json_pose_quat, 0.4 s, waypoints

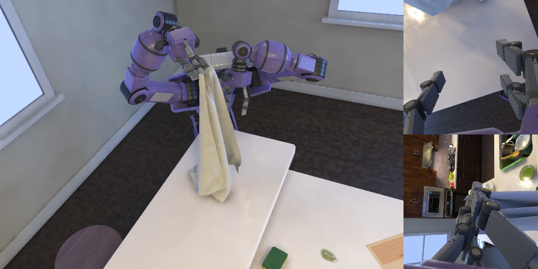R 584 -241 555, 92 18 -34, -33 -10 -94, 0. L 394 -61 220, 26 -27 -93, -81 -58 -6, 85. Camera 1471 -482 1111, -73 18 -66, 32 94 -10
{"right": {"position": [0.584, -0.241, 0.555], "rotation": [0.435, -0.643, 0.509, -0.373], "gripper": 0.000}, "left": {"position": [0.394, -0.061, 0.220], "rotation": [0.060, 0.871, -0.453, 0.182], "gripper": 0.085}}

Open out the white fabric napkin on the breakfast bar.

{"right": {"position": [0.583, -0.242, 0.555]}, "left": {"position": [0.401, -0.059, 0.214], "rotation": [0.074, 0.864, -0.455, 0.203]}}
